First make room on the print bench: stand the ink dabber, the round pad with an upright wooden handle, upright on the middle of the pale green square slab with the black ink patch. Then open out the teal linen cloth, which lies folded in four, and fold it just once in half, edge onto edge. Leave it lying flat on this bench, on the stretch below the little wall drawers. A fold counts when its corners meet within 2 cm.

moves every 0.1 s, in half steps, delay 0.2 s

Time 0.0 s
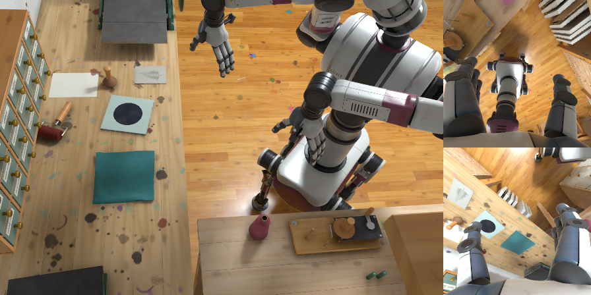C556 R513720485500600500578500437126t500425645i523574647m500574647r477574647e585635465 L580729411500600500422500563126t500576645i523426647m500426647r477426647e652656381

hold
Ri500503499r500503499
Ri500511495r500511495
Ri500517491r500517491
Ri500521487r500521487
Ri500516489r500516489
Ri500511492r500511492
Ri500507495r500507495
Ri500505496r500505496
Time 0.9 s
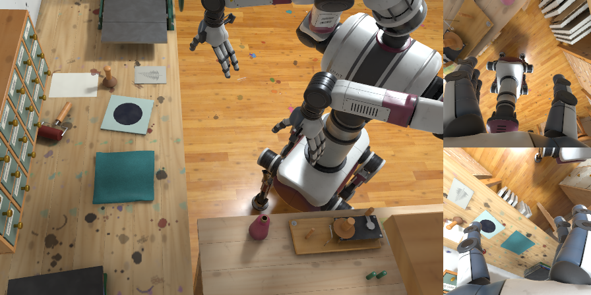C556 R513720485500600500578500437126t500424645i523595635m500574647r477595635e585635465 L580729411500600500422500563126t500576645i523426647m500426647r477426647e652656381

hold
R500500498
R501504494496500497500i500502498r500502498
R502510486489502494500
R502516476481502491500e476498511
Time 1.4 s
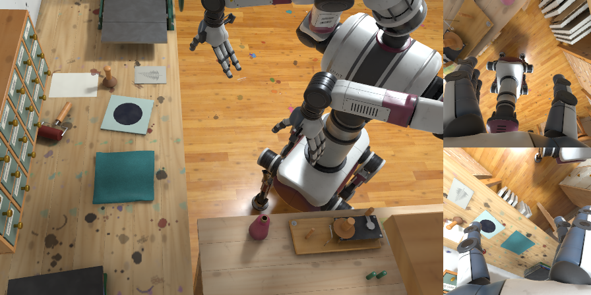C556 R513720485500600500578500437126t500424645i523600631m500574647r477600631e585635465 L580729411500600500422500563126t500576645i523426647m500426647r477426647e652656381

R501522464476502486500e468500513
R503524452468504483500e459500520
R503524440460506480500i500503497r500503497e452500527
R500518431451508479500e442500534
R497512425443508477500e435502541
